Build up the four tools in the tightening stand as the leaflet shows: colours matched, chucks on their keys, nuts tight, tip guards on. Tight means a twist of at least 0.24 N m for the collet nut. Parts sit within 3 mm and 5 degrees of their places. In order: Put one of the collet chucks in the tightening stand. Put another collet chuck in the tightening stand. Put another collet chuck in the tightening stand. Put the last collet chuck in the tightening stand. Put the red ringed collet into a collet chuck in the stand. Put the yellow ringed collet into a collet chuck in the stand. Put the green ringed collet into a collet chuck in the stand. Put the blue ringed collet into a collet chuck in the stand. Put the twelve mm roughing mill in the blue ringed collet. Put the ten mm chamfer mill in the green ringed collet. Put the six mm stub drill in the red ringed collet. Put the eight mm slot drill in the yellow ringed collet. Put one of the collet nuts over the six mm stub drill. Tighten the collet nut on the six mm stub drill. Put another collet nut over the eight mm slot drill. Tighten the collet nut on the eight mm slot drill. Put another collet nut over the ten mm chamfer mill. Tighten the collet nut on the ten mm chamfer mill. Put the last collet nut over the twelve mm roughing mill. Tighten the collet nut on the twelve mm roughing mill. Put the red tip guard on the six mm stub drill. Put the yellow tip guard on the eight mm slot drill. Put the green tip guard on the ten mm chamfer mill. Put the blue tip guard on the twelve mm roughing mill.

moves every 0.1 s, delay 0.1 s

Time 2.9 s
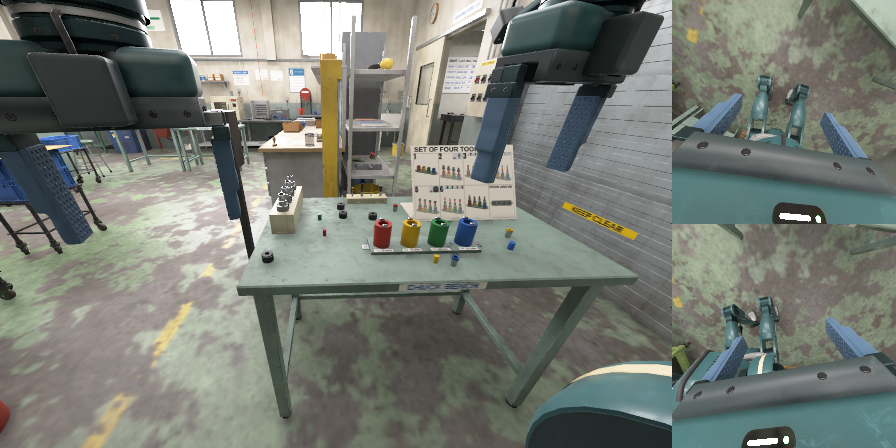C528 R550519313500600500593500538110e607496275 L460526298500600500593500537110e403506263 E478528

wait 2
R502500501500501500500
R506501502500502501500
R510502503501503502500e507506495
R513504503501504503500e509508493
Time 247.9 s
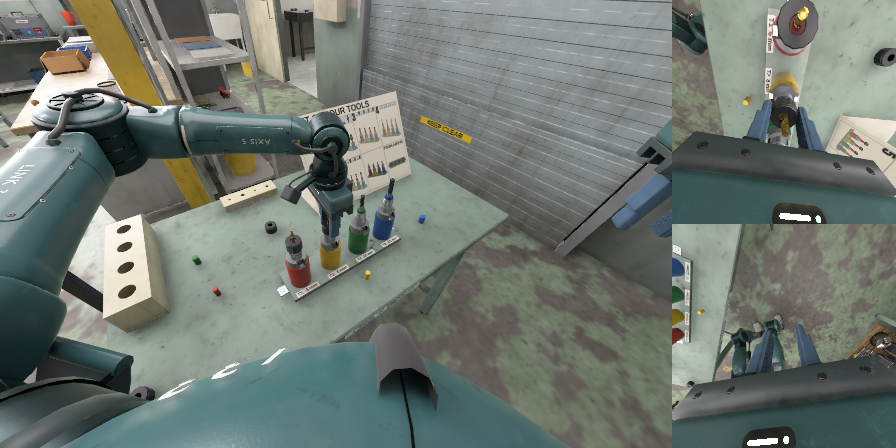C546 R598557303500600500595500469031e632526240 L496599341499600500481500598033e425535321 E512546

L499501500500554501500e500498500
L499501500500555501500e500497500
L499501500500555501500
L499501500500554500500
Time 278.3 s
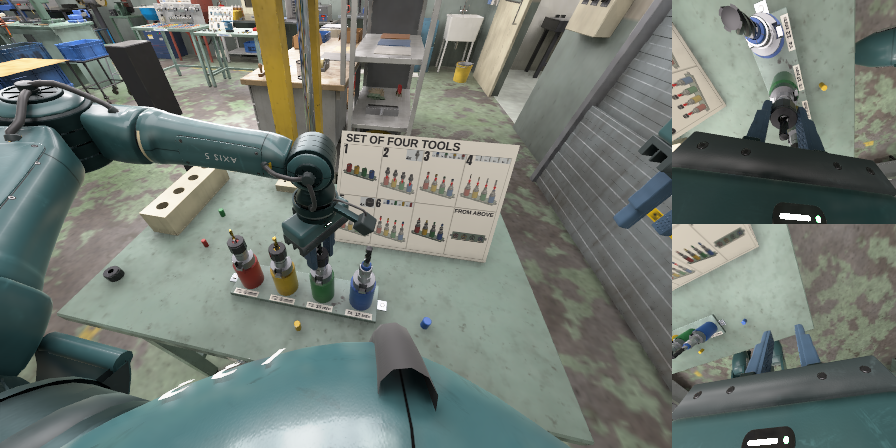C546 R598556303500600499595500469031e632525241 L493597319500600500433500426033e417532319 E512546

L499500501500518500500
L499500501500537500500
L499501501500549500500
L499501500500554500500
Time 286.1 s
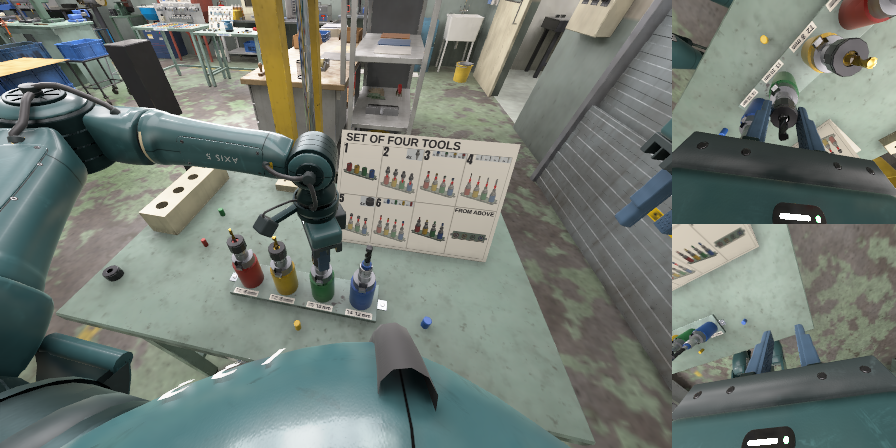C546 R598556303500600500595500469031e632525241 L492597319500600500487500599034e418533319 E512546

L499501500500556500500
L499501500500556500500
L500501500500557500500
L500501500500557500500
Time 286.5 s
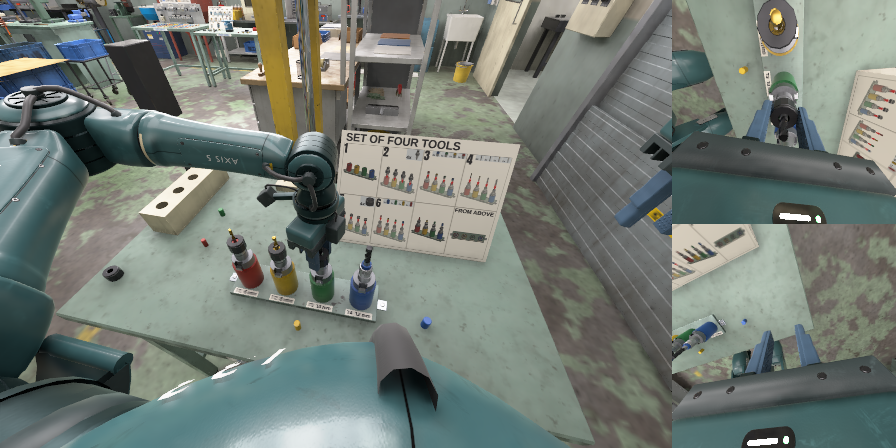C546 R598556303500600499595500469031e632525241 L492597319500600500573500569034e418534319 E512546

L500501500500556500500e501499500
L500501500500556500500e501498500
L500501500500556500500e501499500
L500501500500557500500
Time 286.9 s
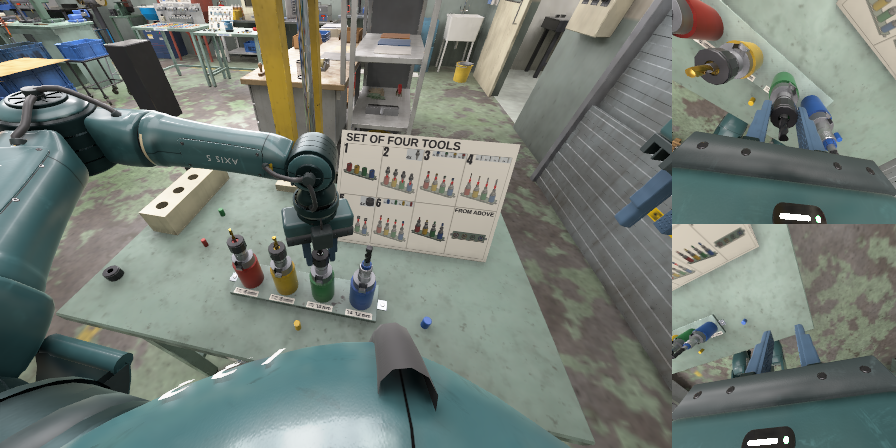C546 R598556303500600500595500469031e632525241 L492597319500600500600500504034e418534319 E512546

L500501500500557501500
L500501500500556500500
L500501500500555500500
L500501500500552501500e501499501
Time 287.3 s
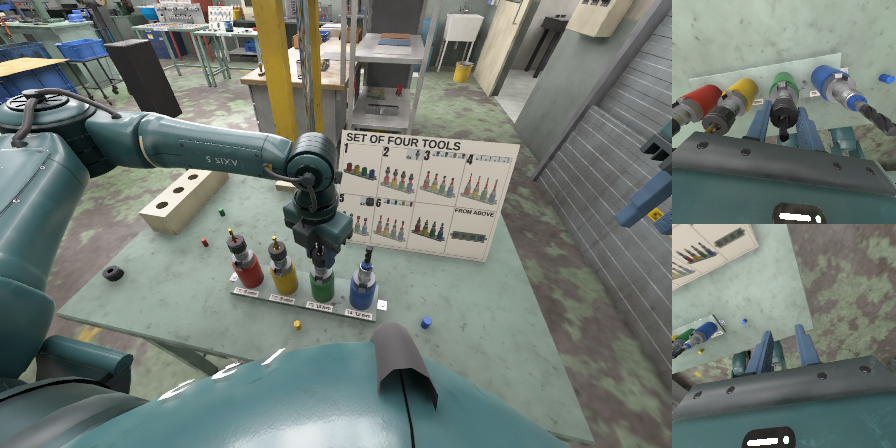C546 R598556303500600500595500469031e632525241 L492597320500600500570500429034e417535319 E512546

L500501500500545500514e501498500
L500501500500527500508
L500501500500510501500
L500499501
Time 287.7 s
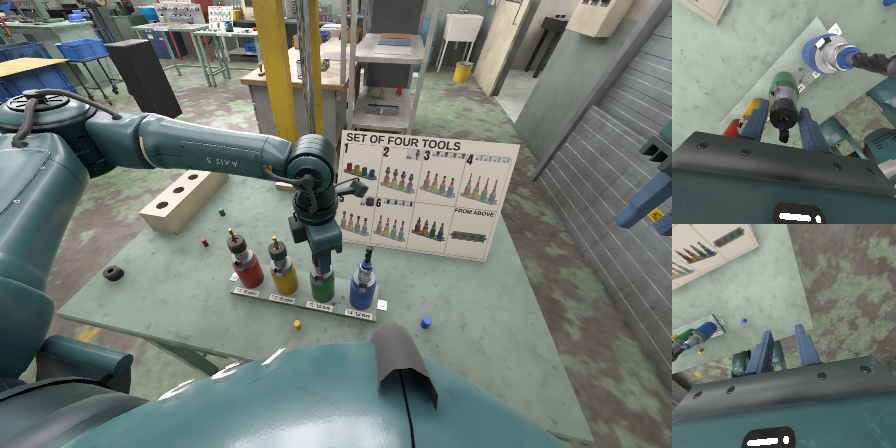C546 R598556303500600499595500469031e632525240 L492598319500600500534500406042e418534319 E512546

L500500500500496500500
L500500500500479500500
L500499500500460500500
L500499500500449500500
